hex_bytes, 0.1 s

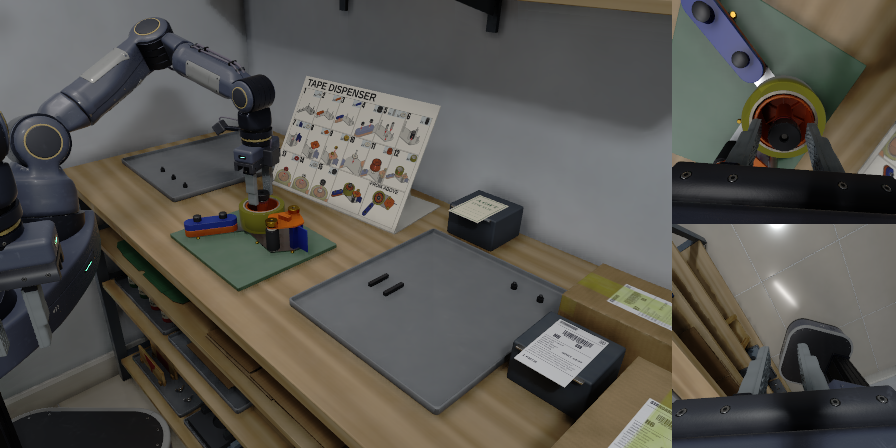R -329 376 446, 0 100 0, -94 0 -34, 30. L -166 513 1091, 0 100 0, 43 0 90, 48. Base. Camera 607, 0 47 88, 100 0 0

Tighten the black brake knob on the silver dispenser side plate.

800800800800800800BA98048057A68008008008FC800800800
